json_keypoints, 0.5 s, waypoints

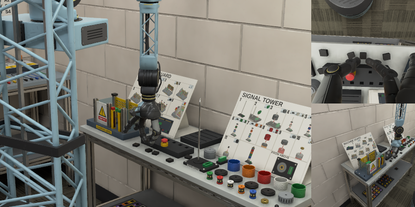R 597 -31 58, -1 1 -100, 36 93 0, 13, tips 0 -19 175, 30 124 157, 0 17 178, -30 125 157. Camera -1179 -1018 802, 85 45 -28, 47 -88 0
{"arm": {"points": [597.9, -32.1, 178.4, 591.3, -46.6, 58.3, 603.1, -16.3, 58.4], "thumb": [0.0, -19.1, 175.5], "index": [30.3, 124.3, 156.9], "middle": [0.0, 16.8, 177.7], "ring": [-30.3, 124.6, 156.9]}}

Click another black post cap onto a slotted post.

{"arm": {"points": [598.1, -31.9, 151.5, 591.8, -46.0, 31.5, 603.2, -16.5, 31.6], "thumb": [0.0, -18.1, 175.5], "index": [30.3, 124.3, 156.8], "middle": [0.0, 16.4, 177.5], "ring": [-30.3, 124.7, 157.3]}}
